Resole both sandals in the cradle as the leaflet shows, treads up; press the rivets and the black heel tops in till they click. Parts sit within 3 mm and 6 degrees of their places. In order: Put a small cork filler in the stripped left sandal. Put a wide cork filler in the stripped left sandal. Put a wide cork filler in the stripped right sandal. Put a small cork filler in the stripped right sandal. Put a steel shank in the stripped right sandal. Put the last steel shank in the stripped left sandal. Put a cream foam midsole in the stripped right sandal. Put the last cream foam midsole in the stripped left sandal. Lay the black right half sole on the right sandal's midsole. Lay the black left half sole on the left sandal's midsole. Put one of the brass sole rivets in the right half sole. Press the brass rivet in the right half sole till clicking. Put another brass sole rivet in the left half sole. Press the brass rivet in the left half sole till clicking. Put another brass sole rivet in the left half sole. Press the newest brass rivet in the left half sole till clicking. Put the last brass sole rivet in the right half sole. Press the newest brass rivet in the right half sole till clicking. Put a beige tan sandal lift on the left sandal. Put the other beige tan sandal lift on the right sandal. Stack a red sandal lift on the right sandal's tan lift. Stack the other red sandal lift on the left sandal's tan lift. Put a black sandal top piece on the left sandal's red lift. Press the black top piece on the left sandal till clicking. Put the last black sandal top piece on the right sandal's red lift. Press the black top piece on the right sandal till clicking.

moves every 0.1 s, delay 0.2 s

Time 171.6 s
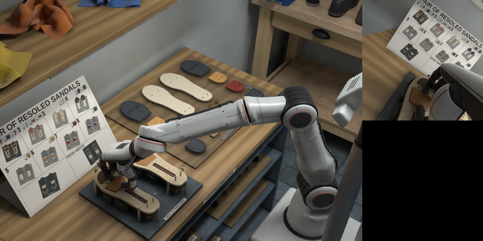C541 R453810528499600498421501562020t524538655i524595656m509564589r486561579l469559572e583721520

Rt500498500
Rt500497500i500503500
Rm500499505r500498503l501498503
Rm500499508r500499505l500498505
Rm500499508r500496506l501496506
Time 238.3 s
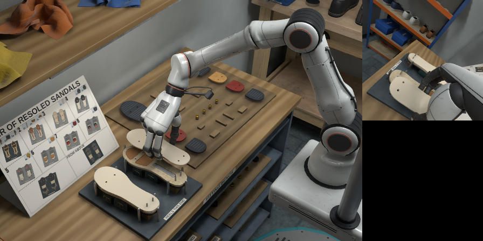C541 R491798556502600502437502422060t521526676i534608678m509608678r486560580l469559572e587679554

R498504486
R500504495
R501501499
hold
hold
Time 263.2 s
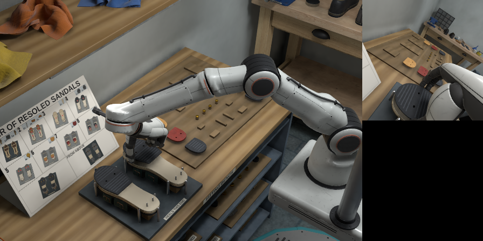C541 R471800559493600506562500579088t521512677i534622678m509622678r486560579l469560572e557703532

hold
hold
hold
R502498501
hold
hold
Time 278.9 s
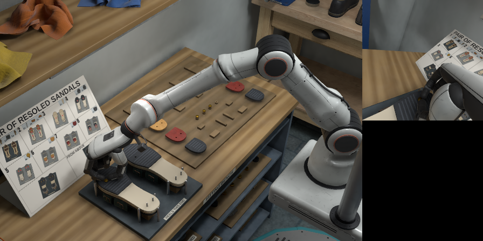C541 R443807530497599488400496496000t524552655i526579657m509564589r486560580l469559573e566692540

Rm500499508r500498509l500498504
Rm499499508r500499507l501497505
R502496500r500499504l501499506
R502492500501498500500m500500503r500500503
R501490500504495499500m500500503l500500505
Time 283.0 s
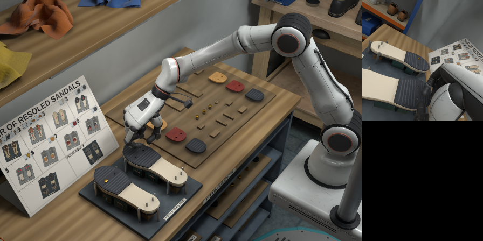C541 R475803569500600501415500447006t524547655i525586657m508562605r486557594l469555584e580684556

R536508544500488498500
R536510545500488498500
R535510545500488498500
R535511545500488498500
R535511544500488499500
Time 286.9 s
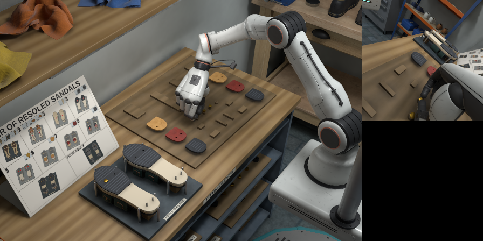C541 R521822628501600501453502412000t524552654i526579656m509562601r486557590l470556582e584701591

R492478488500502500500t501507497i501494498m500500496r500501496l500501497
R481479474500506500500m500500496r500501496l500501497
R473483464500509500500
R471486460500511500500m500500496r499501496l500501497
R470487459500512500500
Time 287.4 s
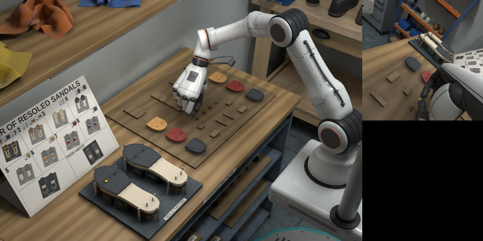C541 R516814622501600501449502414000t524552655i526578656m509562595r486558585l470558576e585696586

R470486459500512501500m500501497r499501497l500501497
R469486459500512502500
R469487460499512501500m500502498r500502499
R469487459499513501500
R469487458500513502500
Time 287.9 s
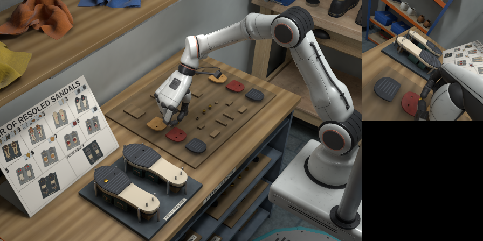C541 R499807600502600501432503427000t524552655i526578656m509563590r486559580l469559573e584688572

R470488459500512502500t501508496r500502499
R469490458500512501500
R469492458500512501500
R469495458500512502500
R471497461500511502500
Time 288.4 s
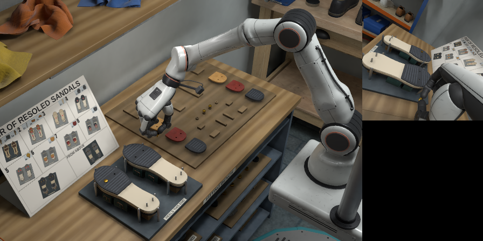C541 R482802578503600501416503446000t524552655i526578656m509564589r486561579l469559572e583683560

R474499465500509502500
R482502475500506502500
R490505485
R496505494
R499502499500500501500
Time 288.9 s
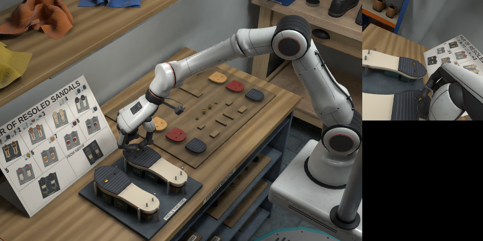C541 R467801559502600500408502462000t524552655i526578656m509564589r486561579l469559572e579684551

hold
hold
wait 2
R502499500
R502499501
R502499501
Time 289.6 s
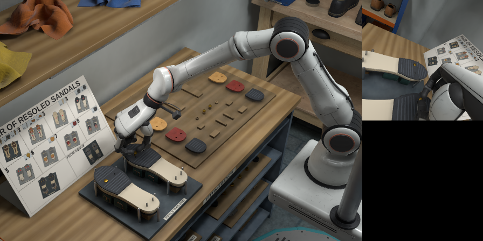C541 R465803557501600500408501462000t524552655i526578656m509564589r486561579l469559572e577684551

hold
hold
R501500500498500496500
R501502501496500492500
R501502502497500494500
R501500501
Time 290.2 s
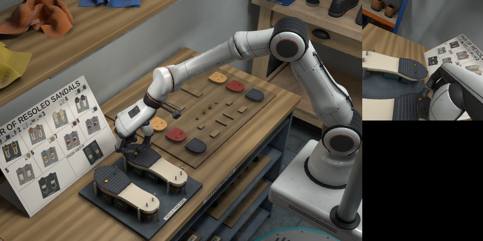C541 R465803557504600499408503462000t524552655i526578656m509564589r486561579l469559572e577685551

R502500500
R501501499
R501502500
R501502500
hold
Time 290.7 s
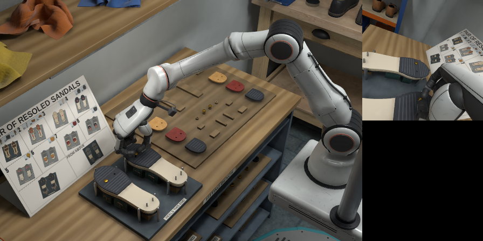C541 R466804557509600497408507462000t524552655i526578656m509564589r486561579l469559572e574687552

hold
hold
R502500500501500501500
R502502500502500501500
R502503499
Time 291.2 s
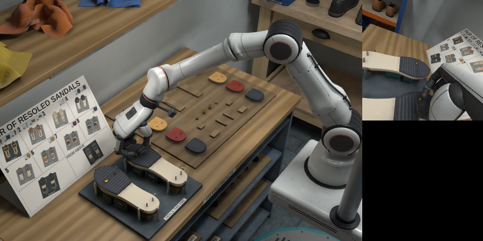C541 R466805557509600497408507462000t524552655i526578656m509564589r486561579l469559572e574687552

R502503499
hold
hold
hold
Rt500504498i500497499
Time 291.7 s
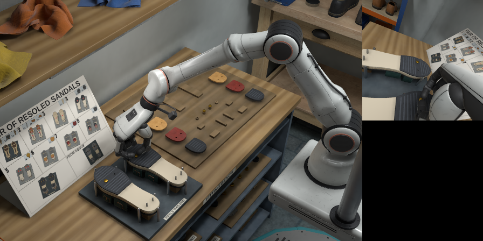C541 R466806557508600498408507462000t524552655i526578656m509564589r486561579l469559572e574687552

R501499501t500501500i500499500
Rt500499500i500501500
Rt500498500i500502500
Rt500497500i500503500
Rt500497500i499504500m500499502r500499501l500499501
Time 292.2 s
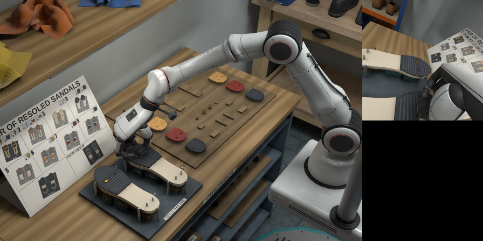C541 R466807557508600498408507462000t524551655i526579657m509564589r486561579l469559572e574687552

Rt500499500i499504500m500499508r500498506l501498505
Rm500497510r500498505
Ri500501500m500498511r500498509l501498508
Rm500498506r500500505l500499505
R501497500501500502500m500499504r499501505l500500504
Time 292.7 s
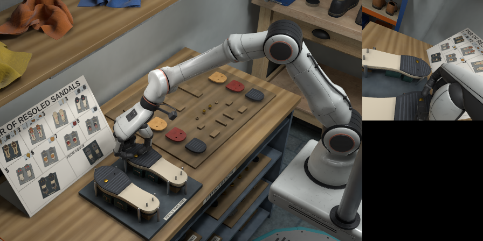C541 R466807557508600498408507462003t524549655i525584657m509562597r486559585l469557577e574687552

R501493500502500506500m499500503r500500503l501500502
R502492501502500506500l501500502
R503496501501500503500m500501502r500499502l501500502
Rm500501502r500499502l500500502
Rl500499502
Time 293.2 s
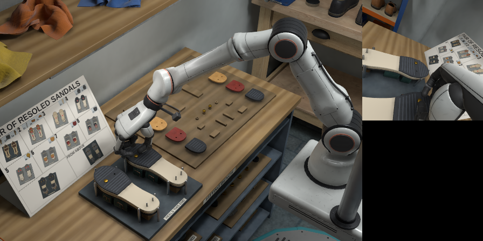C541 R465805557502600501408502462002t524549655i526584657m509561604r486559591l470556583e576685551

hold
Rt500505500i500495500r500499501
R503500501
R503501501t500505500i500495500
R502501501t501504500i501494500
R501501501t501504500
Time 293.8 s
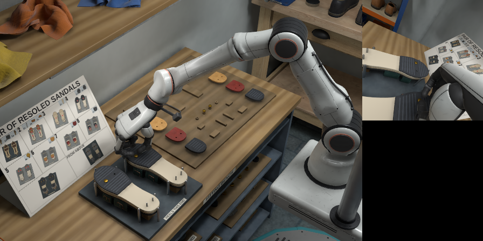C541 R466805558502600501408502462000t524552655i526581657m509561605r486557594l469555585e577685551

R501502500t500504500i501495500
R501509500t500500499i500499499
R502520500t501507496i501492496m500501499r500500498l501500498
R503524501t502518490i503482490m500500496r500500496l501501496
R505522501t505528484i506474484m500500495r500500496
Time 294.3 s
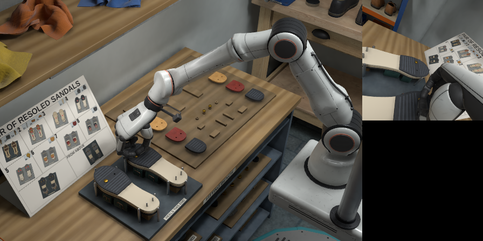C541 R465806558501600501407501462000t524557655i527575656m509561605r486557594l469555585e576686551

Rt505530483i506473483m500500495r500500496l501501496
Rt505530484i505474484m500500495r500500496l501501496
Rm500500496r500500496
R504512500t500490503i498512504m500500507r500501505l500498504
R504497500t500489503i498513504r499501506l500498504
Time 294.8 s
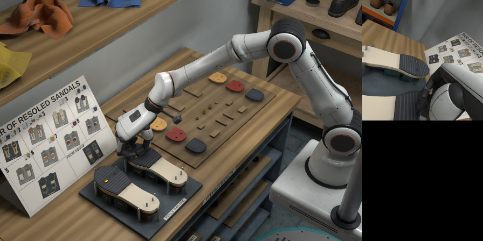C541 R465808558500600500407501462000t525558651i527573652m509562599r486557588l470557579e575686552

R506486503l500498504
R508479508t500492503i498509504r500500503l500500502
R515483518i499503501
R526494532i500501500l500501502
R533503542
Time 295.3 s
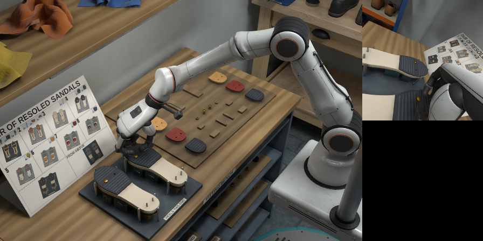C541 R467803559502600501407502462005t525548654i526586656m509562606r486558593l470555583e579684551

R535506544t500501500
R535507543
R535507543
R535507543
R535507544
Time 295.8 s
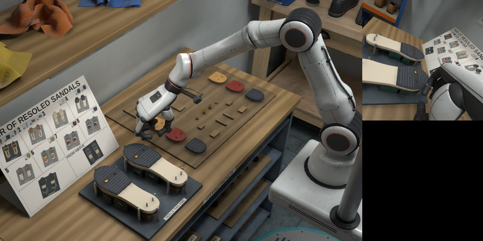C541 R484804580501600501408501462006t525547655i526587656m509562606r486557594l469555585e586681558

R535507544
R534507543
R535507544
R535507544
R535508544
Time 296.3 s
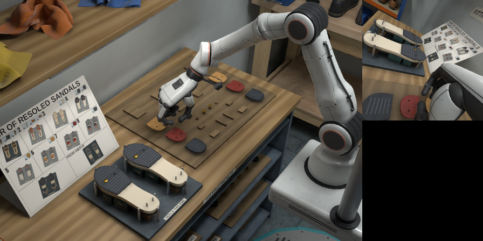C541 R502808603501600500408501462006t525547655i526587656m509562606r486557594l469555585e592681568

R534508542
R534507542
R534507542500501499500
R532507540
R529508535
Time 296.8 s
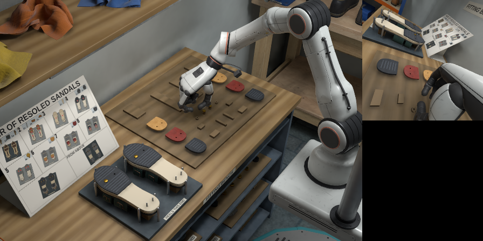C541 R521812627501600500408501462006t525547655i526587656m509562606r486557594l469555585e597685579

R521508526
R513509515
R505507506
R502503501
hold
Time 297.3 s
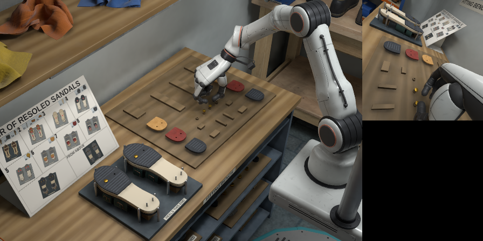C541 R534817644501600499407501463006t525547655i526587656m509562606r486557594l469555585e600690589

R500499499501500500500
hold
hold
hold
hold
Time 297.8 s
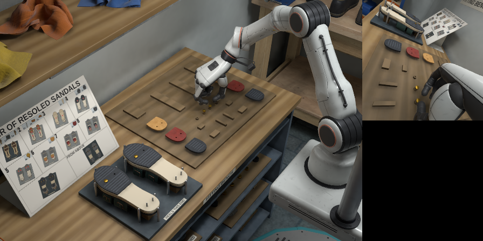C541 R535818644502600500407502463006t525547655i526587656m509562606r486557594l469555585e600690590

R500499498
hold
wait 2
R501504499
R501509499
R501510499
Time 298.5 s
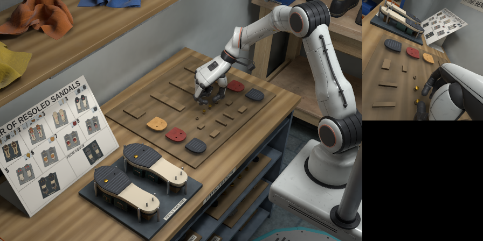C541 R534818644502600500407502463006t525547655i526587656m509562606r486557594l469555585e600690589

R501507500
R501503500
hold
hold
hold
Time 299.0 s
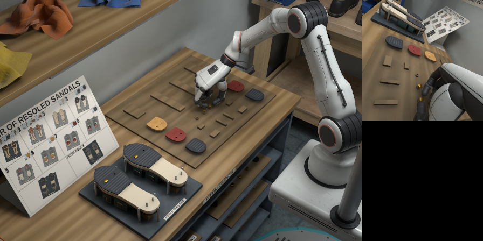C541 R535822644502600500407502463006t525547655i526587656m509562606r486557594l469555585e599692591

Rt500505500i500495500
hold
Ri500495500
Rt500503500i501495500
Rt500503500i501495500
Rt500503500i501495500
Rt500501499i500499499m500500499r500500499l501500499
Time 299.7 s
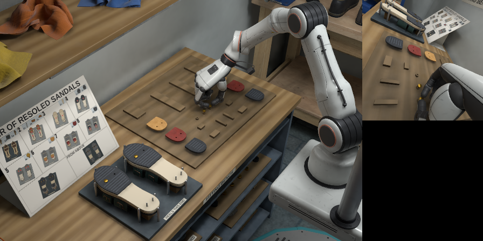C541 R535822644502600500407502463000t525552655i526581657m509562605r486557594l469555585e599692591

Rt500503497i500497497m500500497r500500497l501500497
R500495499m500499495r500500496l501500496
R500484498t501506497i501495498r500500496
R493477489m500500495r500500496l501501496
R481477475t501507497m500500495r500500496
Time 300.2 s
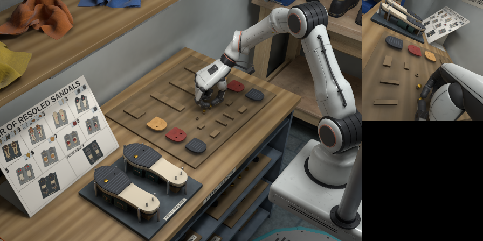C541 R535821644502600500407502463000t524552655i526579656m509562603r486557592l470556582e599692591

R472482465t501508497i501494498r500500496l501501497
R470487461t501508496m500500496r499501496l500501497
R469490459m500500496r499501496l500501497
R468490458
R468490458i501493497m500501496r500501496l500501497
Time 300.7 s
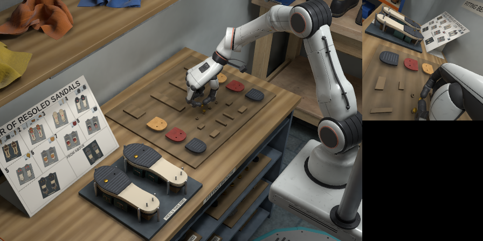C541 R524811631502600501407502463000t524552655i527579657m509561596r486557586l470557577e598685580

R469491458
R469491458
R469491459m500502498r500502498l500501499
R469491459
R469491459
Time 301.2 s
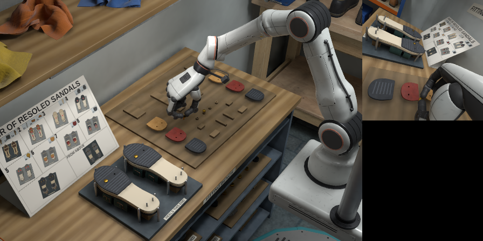C541 R506807608503600501407503463000t524552655i526579657m509562590r486558581l469558573e593681569

R469490458t502508496r499502499
R470491459
R469491459
R468492458
R471494461499499501500
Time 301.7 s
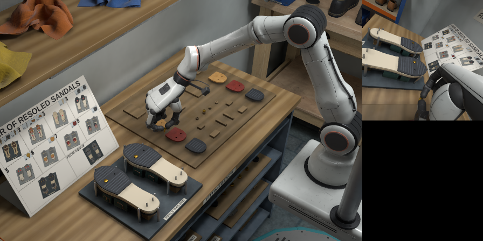C541 R488802585503600501407503463000t525552655i526579657m509564589r486561579l469559572e589680559

R475497467
R482501475
R491506487
R497507496
hold
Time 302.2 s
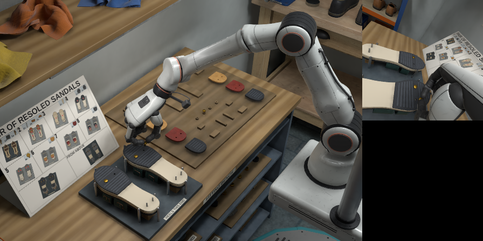C541 R473801566503600501408503462000t525552655i526579657m509564589r485561579l469559572e582682553

R502500501500500501500
R502499501
hold
hold
hold
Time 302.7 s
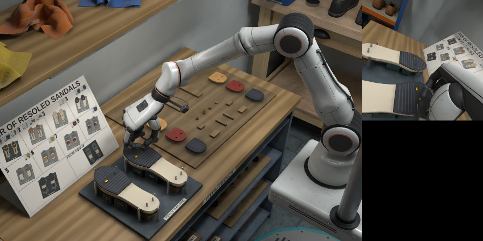C541 R471803565502600501408502462000t525552655i526579657m509564589r485561579l469559572e581683553

R502498501
hold
hold
R501499501
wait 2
R501500500500500497500
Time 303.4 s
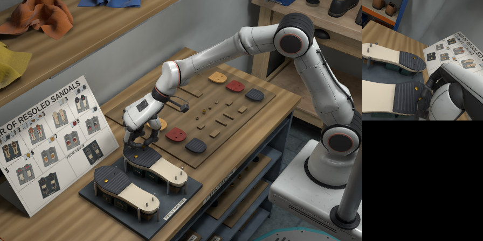C541 R472803565502600500408502462000t525552655i526579657m509564589r485561579l469559572e581683553

R501501500500500494500
R501502500
hold
R502500500
R502501500
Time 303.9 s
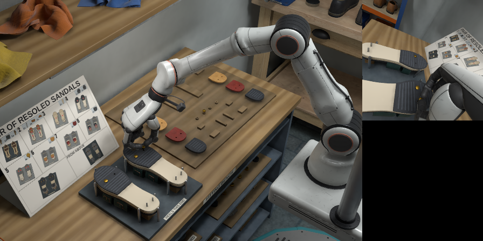C541 R472804565507600500408507462000t525552655i526579657m509564589r485561579l469559572e579684554

R501502501
R501503501
hold
hold
hold
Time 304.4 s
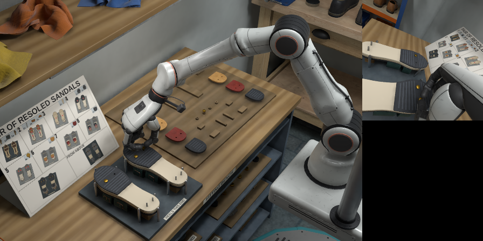C541 R472805565507600500408507462000t525552655i526579657m509564589r485561579l469559572e578685554

R501500500499500500500
R501502500499500499500
R501503500499500499500
R502502500
hold
R501500500
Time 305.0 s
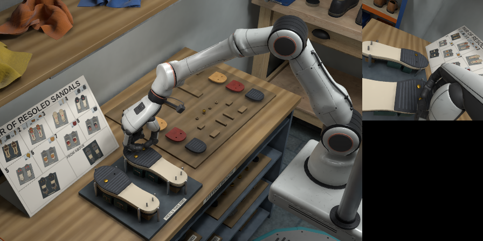C541 R472806565508600499408507462000t525552655i526579657m509564589r485561579l469559572e577685555

hold
hold
R502498500t501506497i500495498
Rt500502499i500498499
Rt500499500i500501500
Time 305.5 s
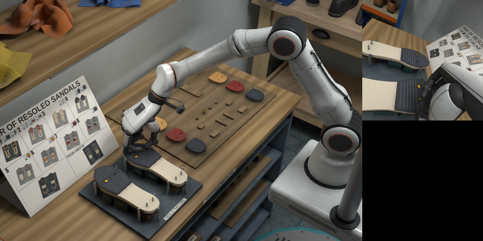C541 R472807565508600499408507462000t525552655i526579657m509564589r485561579l469559572e577686555

Rt500498500
Rt500497500i500502500
Rt500497500i500503500
Rt500497500i500505500m500499503r500499502l500499502
Rt500499500m500498509r500498506l501497504
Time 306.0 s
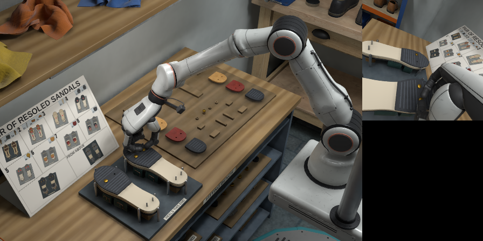C541 R472807565508600499408507462000t525551655i526580657m509564589r485561579l469559572e577686555

Ri499502500m500497511r501495507l501497508
Rt500501499m499498510r500498508l501499505
R501498500500500501500m499500507l501500503
R502495500501500504500m500500503r500500506l501500502
R503493501502500506500m500501503r500500503l500500502
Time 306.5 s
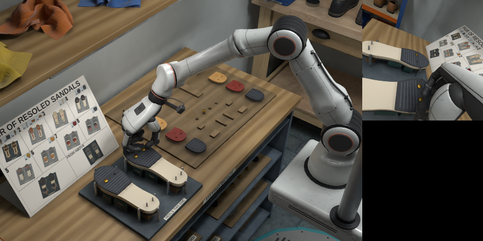C541 R472807565508600499408507462003t525549655i525584657m509561600r486557587l469556579e577686555

R502494501501500505500r500500503l500500502
Rm500501502r500500502l500500502
Rl501499503
hold
R502499500t500502500i501496499
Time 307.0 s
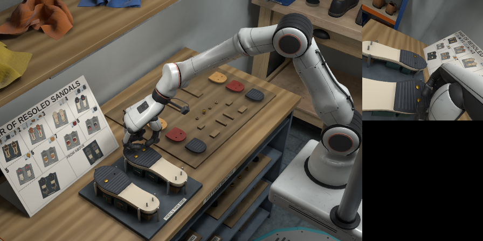C541 R472805566501600501408502462003t525549654i525585657m509562604r486557593l469556582e580683554

Rt500505500i501494499
R502500501
R502501501i500495500
R502502500t500503500i500495500
R501502500
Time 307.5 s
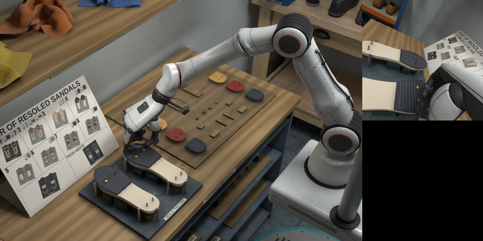C541 R472805566502600501408502462000t525553654i526580656m509562605r486557594l470556584e580683554

R501504500t500503500i501496500
R502514500t499504500i500497500
R503523500t500504500
R504524500t501510496i501491496m500500498r500500498l500500499
Rt503521489i504481489m500500495r500500496l501500496
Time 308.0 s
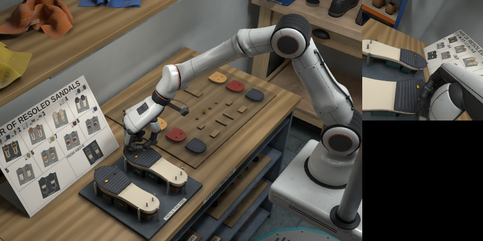C541 R471807566501600500408501462000t525556654i527574655m509562605r486557594l470556584e579684554

Rt505529483i506473483r500500496
Rm500500495r500500496l501501496
R504518500i505475485r500500497
R504505500t503519491i503483491m500500499r500500499l501500499
R504491500t501503499i500499500m499500503r500500503l500500502
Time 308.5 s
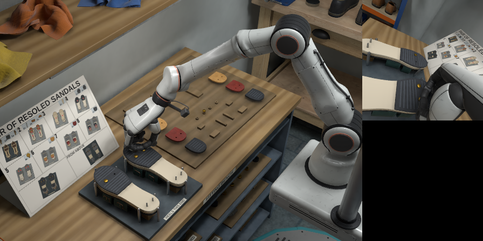C541 R471808566500600500407500462000t525558651i527573652m509562600r486557589l470556580e578685555

R506483504t500490502i498511503m500498505l500499505
R509479510t500488502i498513503m500499505
R519490522501497500500i498511503m500500503r500500503
R528501535500495500500m500501502l500500501
R532506541499495500500t500499501m500501502
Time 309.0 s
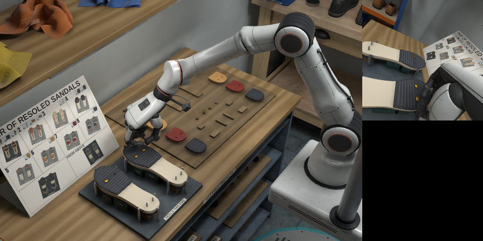C541 R474802568501600501408502462000t525552653i526582655m509561603r486557591l470555583e582682554

R533508542500494500500
R532508540500494499500
R532508540500494499500
R532508541500494499500
R533509541500494499500
